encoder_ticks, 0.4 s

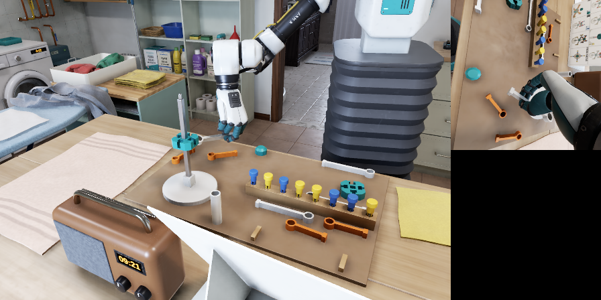R joints 10 44 103 49 -95 -37, 402 -447 123, -21 -37 -90, 67 62 -41, 3, tips 15 36 124, 24 55 125, 7 54 125, -10 42 56, -22 42 51. Torso joints 463. Base. Camera 1229 -232 553, -84 -23 -49, -24 97 -4
2161,2554,3223,2602,963,1630,3,15,36,124,24,55,125,7,54,125,-10,42,56,-22,42,51,463,0,0,2048

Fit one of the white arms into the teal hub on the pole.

2306,2570,3049,2438,970,1813,0,17,52,119,22,49,123,6,47,122,-11,42,57,-21,42,51,463,0,0,2048
